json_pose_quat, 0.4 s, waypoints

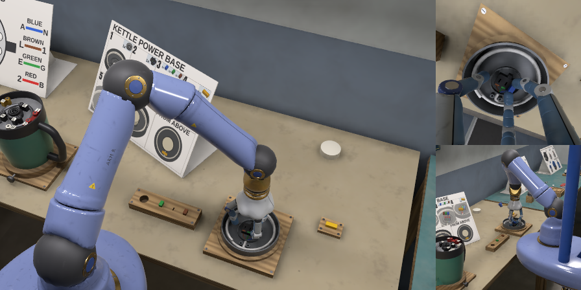R 426 -232 50, 0 0 -100, 10 -100 0, 36, tips 0 -45 147, 14 8 147, -15 9 147. Base. Camera -231 -458 1117, 60 30 -74, 45 -89 1
{"arm": {"position": [0.426, -0.232, 0.050], "rotation": [0.002, 0.999, 0.048, 0.000], "gripper": 0.036, "thumb": [0.000, -0.045, 0.147], "index": [0.014, 0.008, 0.147], "middle": [-0.015, 0.009, 0.147]}, "base": [0.000, 0.000, 0.000]}

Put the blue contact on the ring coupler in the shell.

{"arm": {"position": [0.426, -0.232, 0.049], "gripper": 0.044, "index": [0.019, 0.011, 0.147], "middle": [-0.019, 0.012, 0.147]}}
